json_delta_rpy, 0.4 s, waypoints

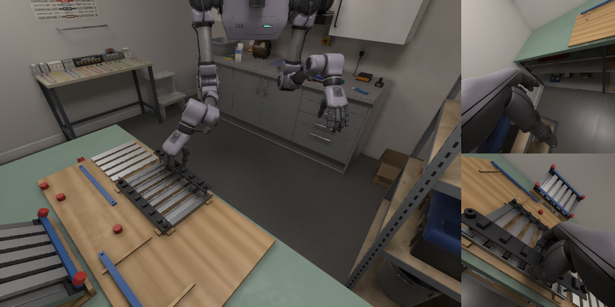R 507 -320 83, -1 -2 -100, 71 -70 1, 29, tips 15 26 124, 22 69 125, 5 69 125, -12 43 56, -28 39 51. L 410 260 214, 0 0 -100, -100 0 0, 96, tips 15 12 123, 26 -105 124, 5 -106 125, -16 -106 122, -40 -102 103. Base. Camera 1172 -173 634, -80 6 -60, 6 100 2

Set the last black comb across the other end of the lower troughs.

{"right": {"position": {"x": 1.7, "y": 0.8, "z": -6.7}, "rotation": {"roll": -0.4, "pitch": 0.0, "yaw": 0.0}, "grip": 0.15, "thumb": {"thumb_x": 2.1, "thumb_y": 19.4, "thumb_z": -5.6}, "index": {"index_x": -1.0, "index_y": -10.0, "index_z": -2.3}, "middle": {"middle_x": 0.0, "middle_y": -9.9, "middle_z": -3.1}, "ring": {"ring_x": 0.1, "ring_y": 0.0, "ring_z": -0.1}, "little": {"little_x": 0.3, "little_y": -0.3, "little_z": 0.8}}, "left": {"position": {"x": -0.1, "y": -0.3, "z": -0.1}}, "base": {"forward": 0.3, "left": 0.0, "turn_left": 0.0}}
